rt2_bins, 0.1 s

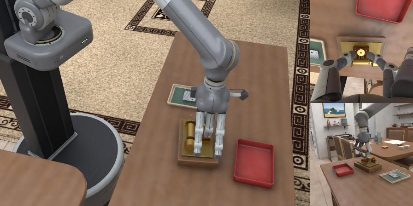R 741 18 108, 0 0 -100, 42 -91 0, 33, tips 0 -29 176, 30 125 157, 0 27 178, -30 125 157. Camera 977 -684 898, -38 61 -69, 85 53 0

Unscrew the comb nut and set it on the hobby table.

0 128 128 126 128 128 128 199 128 128 128 128 128 128 128 128 128 128 128 128
